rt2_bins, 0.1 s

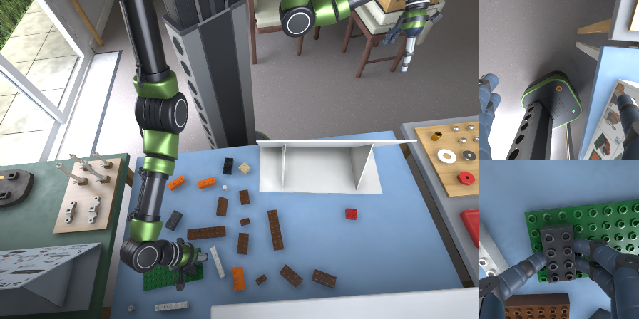R 387 -487 26, -3 -4 -100, -46 -89 5, 25, tips 0 -21 143, 12 21 146, -12 21 146. L 326 443 251, 0 0 -100, 82 -58 0, 126, tips 0 75 145, 12 -74 147, -12 -74 147. Base. Camera 634 -374 863, -46 24 -86, 60 79 -10

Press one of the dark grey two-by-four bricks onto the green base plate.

0 128 128 130 128 127 128 235 128 119 133 128 137 132 128 136 132 128 128 128 128 128 128 0 128 128 128 128 128 128 128 128 128 128 128 128
